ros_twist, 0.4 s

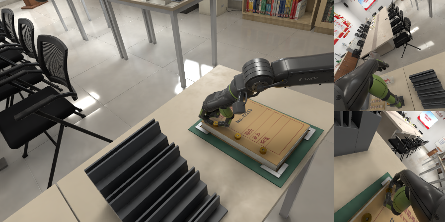R 486 -333 31, 0 0 -100, 99 10 0, 5, tips 18 33 106, 18 60 108, 7 45 64, -10 42 56, -22 41 51. L 515 29 540, 0 0 -100, -100 0 0, 96, tips 15 12 123, 21 -106 124, 4 -106 125, -13 -107 122, -28 -104 102. Camera 270 132 567, 49 -57 -66, -83 -53 -16

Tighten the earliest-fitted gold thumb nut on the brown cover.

right_twist: {linear: {x: 0.000, y: -0.001, z: 0.000}, angular: {x: 0.00, y: 0.00, z: -0.15}}
right_gripper: {position: 0.000}
right_thumb: {thumb_x: 0.000, thumb_y: 0.000, thumb_z: 0.000}
right_index: {index_x: 0.000, index_y: 0.000, index_z: 0.000}
right_middle: {middle_x: 0.000, middle_y: 0.000, middle_z: 0.000}
right_ring: {ring_x: 0.000, ring_y: 0.000, ring_z: 0.000}
right_little: {little_x: 0.000, little_y: 0.000, little_z: 0.000}
left_twist: {linear: {x: 0.000, y: 0.000, z: 0.000}, angular: {x: 0.00, y: 0.00, z: 0.00}}
left_gripper: {position: 0.096}
left_thumb: {thumb_x: 0.000, thumb_y: 0.000, thumb_z: 0.000}
left_index: {index_x: 0.000, index_y: 0.000, index_z: 0.000}
left_middle: {middle_x: 0.000, middle_y: 0.000, middle_z: 0.000}
left_ring: {ring_x: 0.000, ring_y: 0.000, ring_z: 0.000}
left_little: {little_x: 0.000, little_y: 0.000, little_z: 0.000}
